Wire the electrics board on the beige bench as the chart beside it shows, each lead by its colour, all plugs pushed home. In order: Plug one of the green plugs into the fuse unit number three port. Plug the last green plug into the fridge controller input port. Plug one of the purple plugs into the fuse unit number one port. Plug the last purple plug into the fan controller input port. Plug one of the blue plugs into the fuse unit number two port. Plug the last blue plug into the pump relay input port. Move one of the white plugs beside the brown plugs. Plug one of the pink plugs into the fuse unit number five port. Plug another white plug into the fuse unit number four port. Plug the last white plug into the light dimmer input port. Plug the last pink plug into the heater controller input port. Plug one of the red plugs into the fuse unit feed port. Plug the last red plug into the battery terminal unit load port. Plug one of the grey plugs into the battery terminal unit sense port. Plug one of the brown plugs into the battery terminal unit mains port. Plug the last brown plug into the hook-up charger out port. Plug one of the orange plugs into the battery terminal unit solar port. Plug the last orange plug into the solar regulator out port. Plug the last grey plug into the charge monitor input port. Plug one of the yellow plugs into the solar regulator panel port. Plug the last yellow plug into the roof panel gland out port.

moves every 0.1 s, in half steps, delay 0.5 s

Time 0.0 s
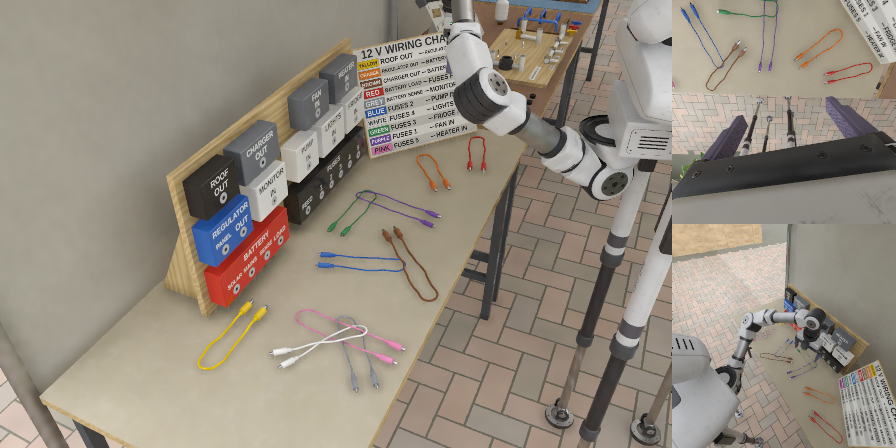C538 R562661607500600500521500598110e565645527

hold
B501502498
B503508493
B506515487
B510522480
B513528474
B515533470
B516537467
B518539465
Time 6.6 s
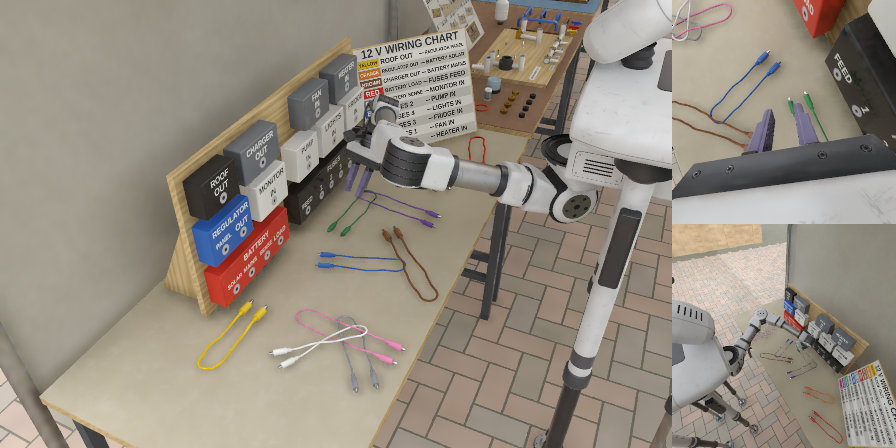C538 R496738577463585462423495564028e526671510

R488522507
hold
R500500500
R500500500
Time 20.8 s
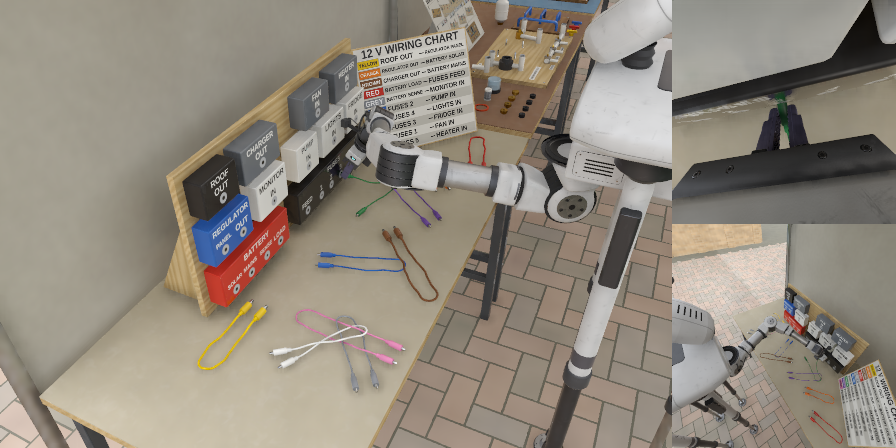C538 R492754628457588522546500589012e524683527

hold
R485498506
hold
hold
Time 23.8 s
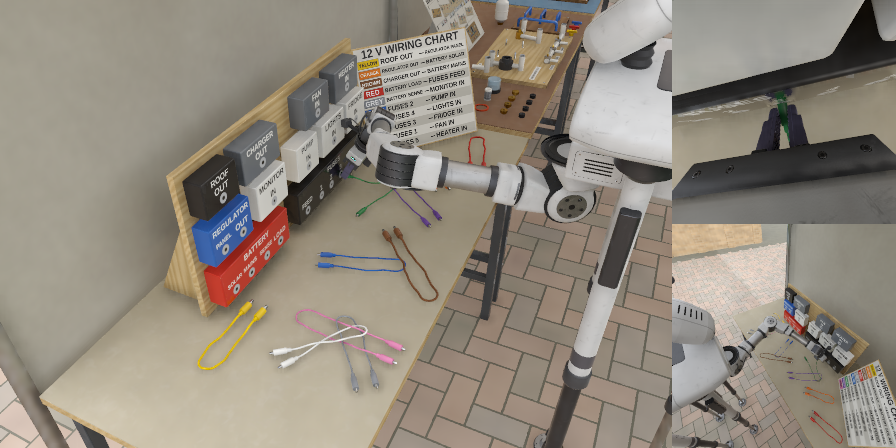C538 R493754628456587522545500589013e524683526

R517478492
R525470486500496500500
R526468478500486500500
R523476478500476500500
R514488479500472500500
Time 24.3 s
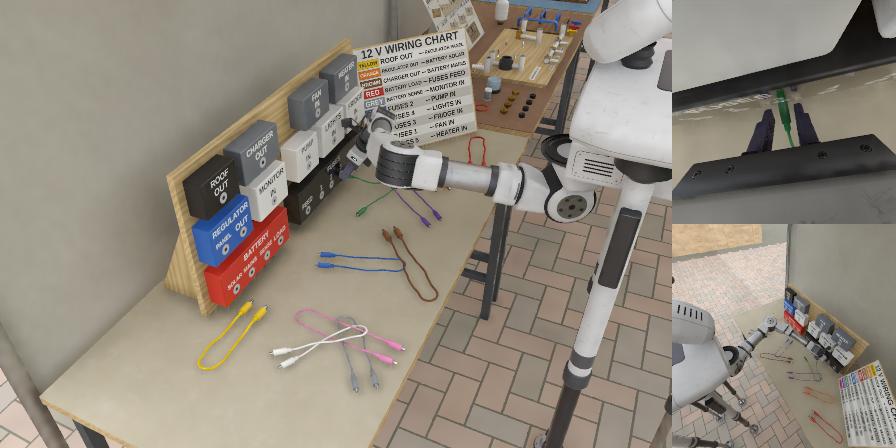C538 R493754627456587522545500589028e524683526

R510498480500470500500
R507498480500468500500
R508496481500468500500
R507494480498468501500
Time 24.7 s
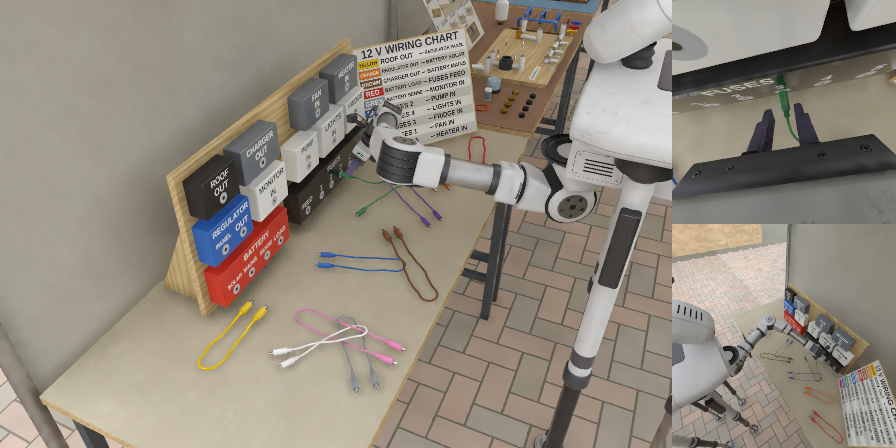C538 R498748624454587519539500592028e525677524

R509496478498468501500
R510496480500468500500
R510498480500468500500
R509498478500468500500
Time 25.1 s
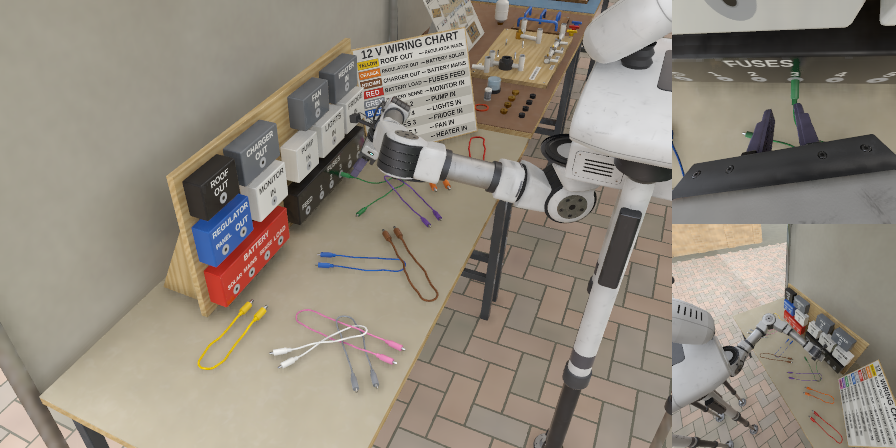C538 R500747620451587510520500598028e525676526

R508498481500468500500
R508500481500468500500
R507506480499468498500
R502512479499468498500
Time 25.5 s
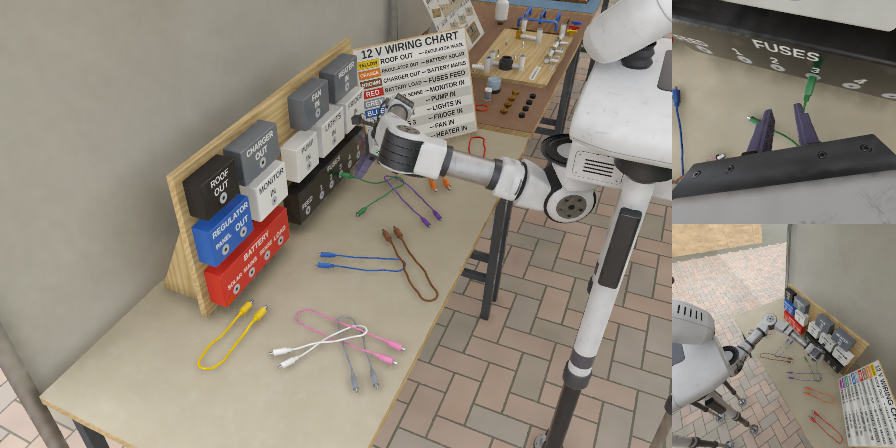C538 R502746615450587498496500600028e526674529

R500518480500468500500
R500520480498468501500
R498520481500468500500
R500520483500468500500
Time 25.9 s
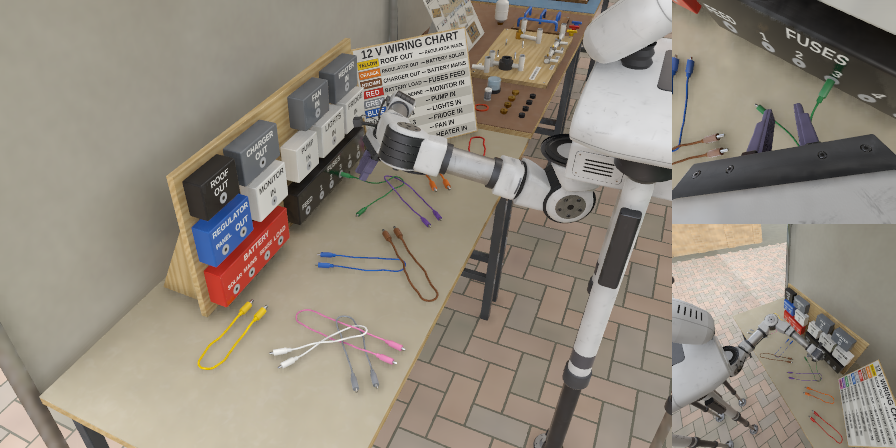C538 R504746611452587486472500596028e526674531

R498520481500468500500
R498520481500468500500
R497520480500468500500
R500522480500470500500
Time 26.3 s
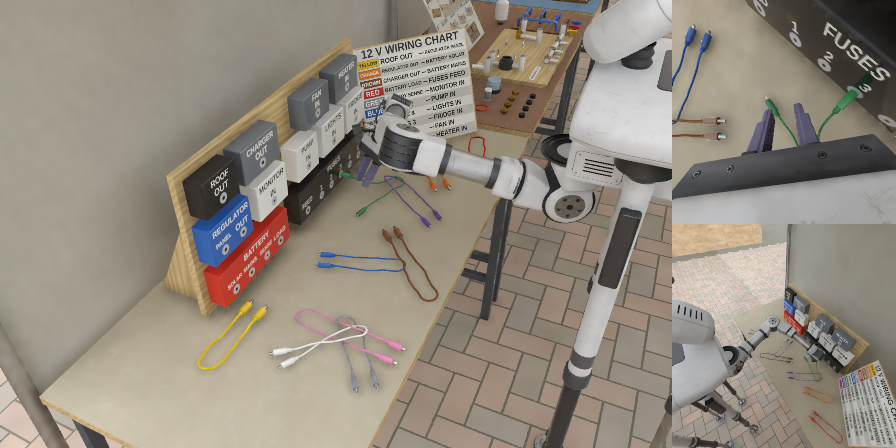C538 R504749607457587475450500586028e526677534

R500518483500472500500
R500514487500478500500
R501510492500486500500
hold
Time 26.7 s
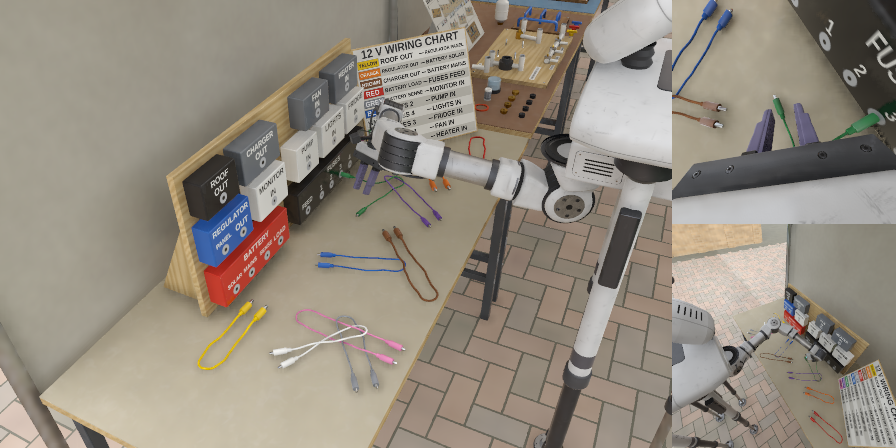C538 R504753603464587465430500572028e526680535

hold
hold
R499502498
R499506498500504500500
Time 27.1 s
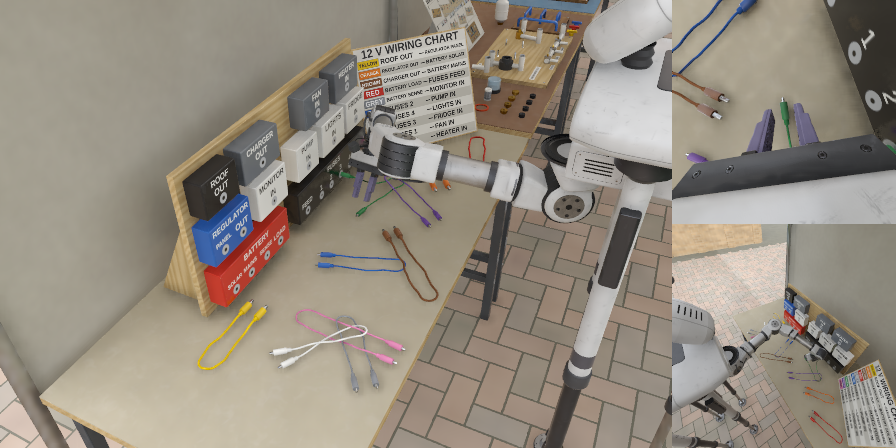C538 R503757599472587459417500556028e525683536

R499510498e498512497
R499512498500504500500
R500512497500506500500
R500512497
R499512498500504500500
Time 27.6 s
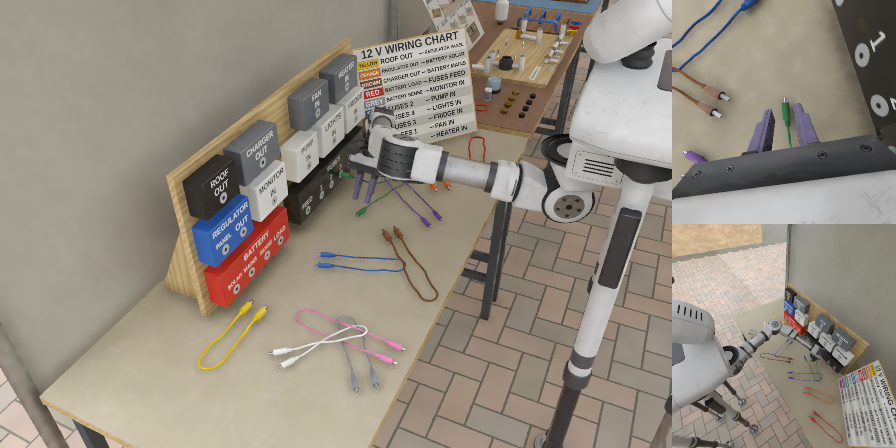C538 R503758598473587458416500554028e525684536

R497510500500504500500
R499510498500504500500
R500512497
R499514498500502500500
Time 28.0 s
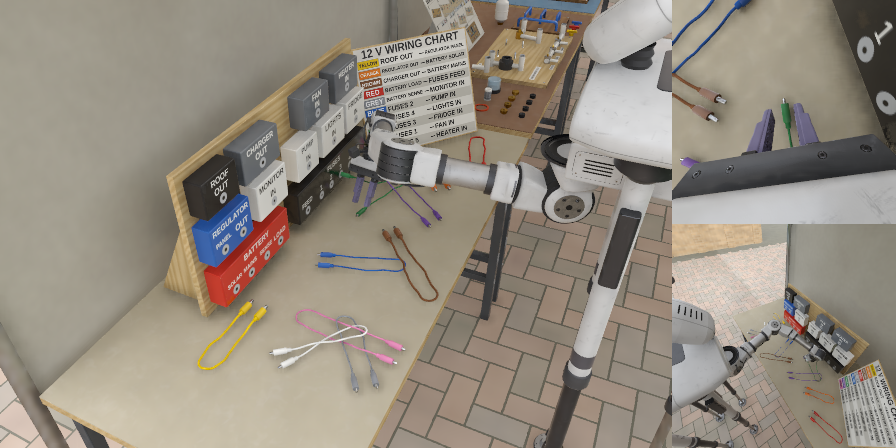C538 R503761598471587459418500557028e525686535

R498512501
R498510501
R500510500
R500510500
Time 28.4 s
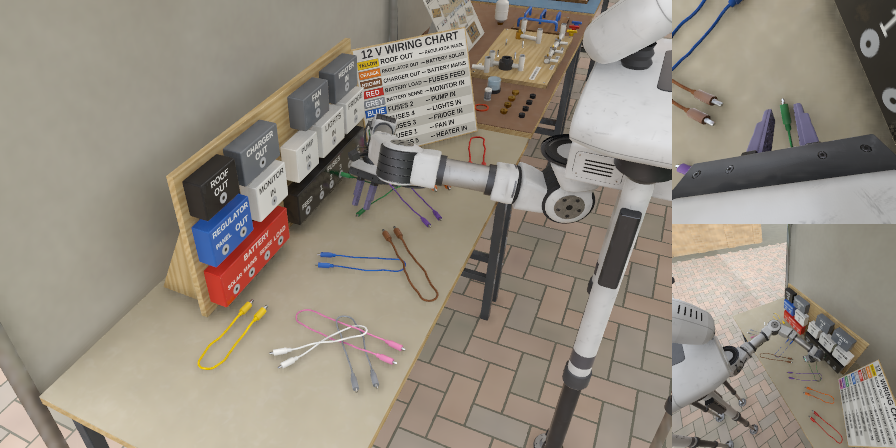C538 R503763597470587460420500559028e524687535

R501506502
hold
R500502500
hold
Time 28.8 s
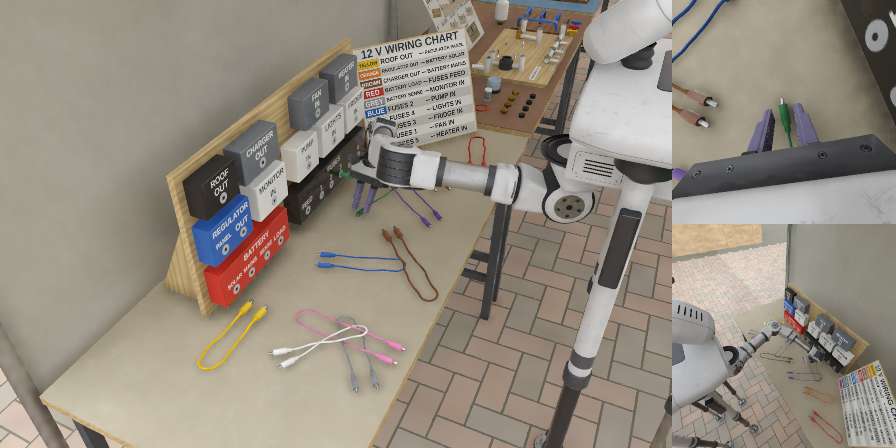C538 R503766597470587460420500560028e524688535

R500504500
hold
R500502500
R502502499
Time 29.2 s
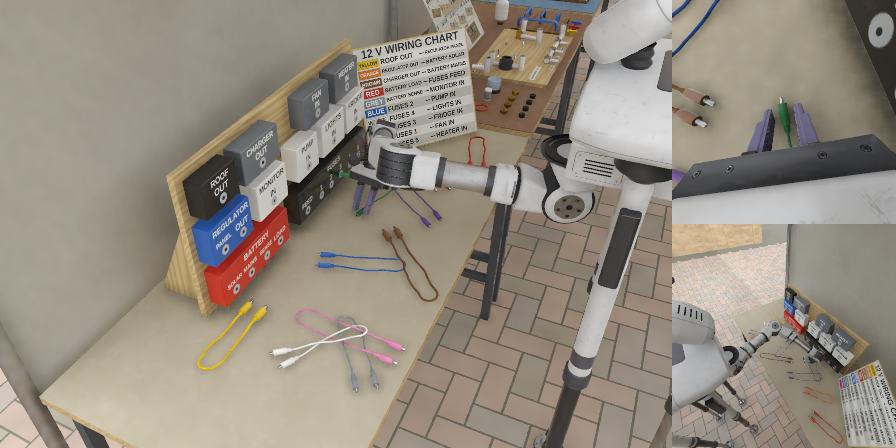C538 R503767598470587460420500560028e524689535

hold
R500502500
R500502500
R500502500
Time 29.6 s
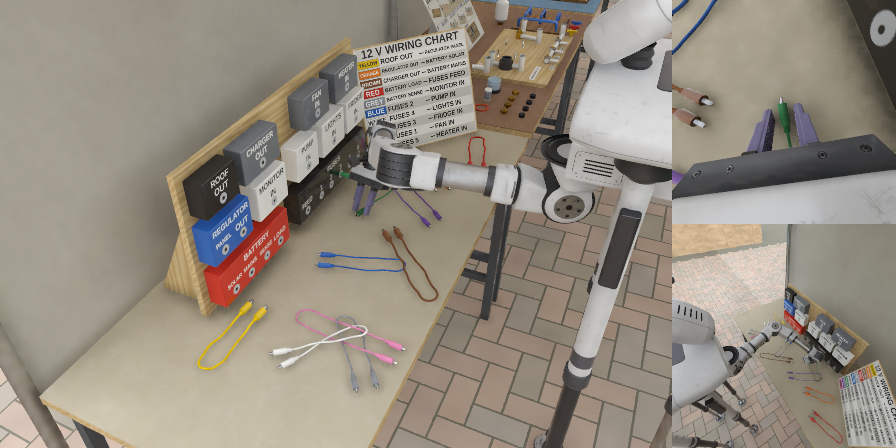C538 R503767598470587460420500560028e524689535

hold
R500504500
hold
R500500500
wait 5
